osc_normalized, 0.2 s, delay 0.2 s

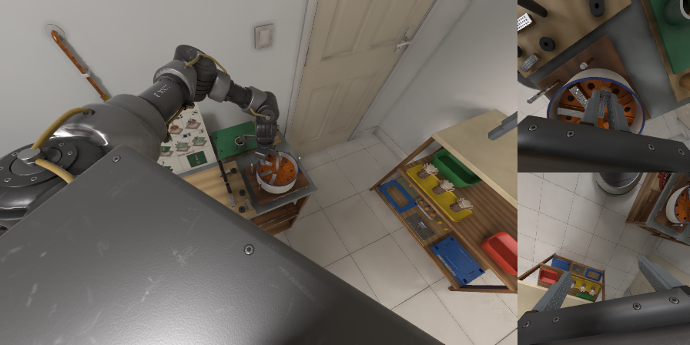R 577 -291 536, 0 0 -100, 0 100 0, 110. L 523 267 121, 0 0 -100, 98 17 0, 15. Base. Head 32 59. Camera 108 35 813, 43 27 -86, 53 -85 0

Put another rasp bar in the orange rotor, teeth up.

[0.000, 0.000, 0.000, 0.000, 0.000, 0.000, -1.00, -0.002, -0.004, -0.002, 0.000, 0.000, 0.000, 0.85, 0.000, 0.000, 0.000, 0.000, 0.000]
